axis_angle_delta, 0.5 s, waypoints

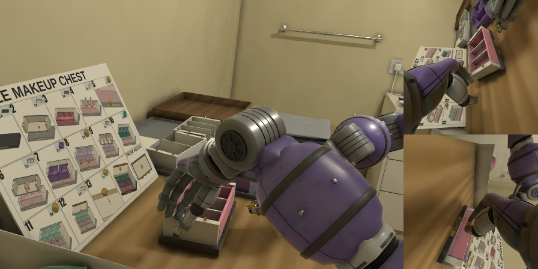R 564 31 61, 84 1 -54, -1 100 0, 2, tips 16 34 124, 16 58 125, 6 45 62, -10 43 56. L 672 184 86, 39 18 -90, -42 91 0, 36, tips 15 -21 124, 21 -73 125, 4 -72 125, -13 -72 121. Base. Camera 500 728 426, 24 -92 -32, -95 -28 9

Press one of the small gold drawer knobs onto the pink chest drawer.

right position: 0.7 0.4 -1.4; rotation: -0.07 0.98 0.16 0.2; gripper: 0.0; thumb: 0.2 1.4 -0.5; index: 0.2 -1.4 -0.5; middle: 0.0 0.0 0.0; ring: 0.0 0.0 0.0
left position: 0.0 0.0 0.0; gripper: 3.6; thumb: 0.0 0.1 0.0; index: 0.0 0.0 0.0; middle: 0.0 0.0 0.0; ring: 0.0 0.0 0.0
base: 0.0 0.0 0.0
